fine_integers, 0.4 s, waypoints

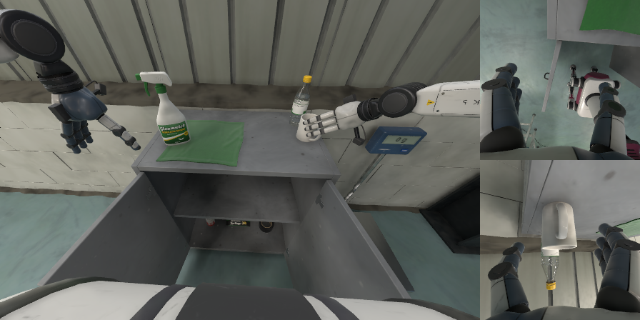R 727 -275 1002, 64 37 -67, -50 87 0, 120, tips 0 -70 145, 23 67 147, 0 67 147, -23 67 147. L 508 385 1047, 0 0 -100, 0 -100 0, 126, tips 0 76 145, 23 -74 147, 0 -74 147, -23 -74 147. Camera 183 5 1318, 72 4 -69, 6 -100 0
72741,-27494,100150,-6037,22409,2633,11963,0,-6985,14469,2303,6748,14662,0,6748,14662,-2303,6748,14662,50784,38492,104744,31415,7,14,12610,0,7571,14488,2303,-7406,14655,0,-7406,14655,-2303,-7406,14655

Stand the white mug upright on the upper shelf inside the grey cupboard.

76017,-26057,96751,-6031,22408,2627,9307,0,-5585,14469,2303,5412,14672,0,5413,14672,-2303,5413,14672,50807,38476,104726,31419,7,4,12610,0,7571,14488,2303,-7406,14655,0,-7406,14655,-2303,-7406,14655
